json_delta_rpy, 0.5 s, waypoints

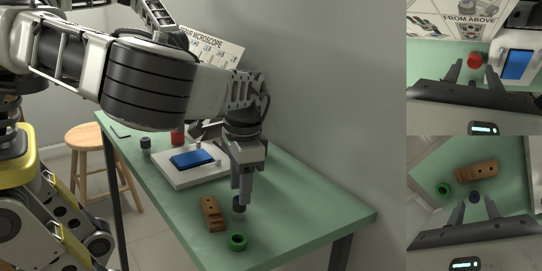R 383 -321 64, 0 -1 -100, 18 98 -1, 44. L 377 19 72, 0 1 -100, -9 -100 -1, 54. Base. Camera 78 -847 484, 36 82 -44, 92 -40 -1

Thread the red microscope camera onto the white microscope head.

{"right": {"position": {"x": -0.8, "y": 0.6, "z": -29.2}, "rotation": {"roll": 0.1, "pitch": 0.0, "yaw": 0.0}}, "left": {"position": {"x": -0.7, "y": -1.3, "z": -33.6}, "rotation": {"roll": -0.7, "pitch": -0.4, "yaw": 0.1}}, "base": {"forward": -0.1, "left": 0.0, "turn_left": 0.0}}
